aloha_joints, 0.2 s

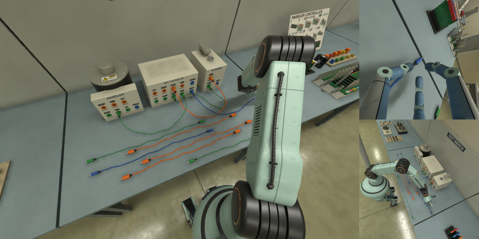R joints 36 47 92 80 -35 18, 443 -527 61, 9 -81 -58, -83 -39 41, 29, tips 0 -23 147, 20 11 147, -19 11 146. Torso joints 280. Base. Head -22 55. Camera 39 183 670, 53 -21 -82, -38 -93 0
[0.622, 0.821, 1.611, 1.400, -0.607, 0.316, 0.20, 0.000, -0.023, 0.147, 0.020, 0.011, 0.147, -0.019, 0.011, 0.146, 0.280, 0.000, 0.000, 0.000, -0.385, 0.961]

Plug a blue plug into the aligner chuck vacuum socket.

[0.640, 0.913, 1.469, 1.541, -0.653, 0.215, 0.21, 0.000, -0.023, 0.147, 0.019, 0.011, 0.147, -0.019, 0.011, 0.147, 0.280, 0.000, 0.000, 0.000, -0.385, 0.961]
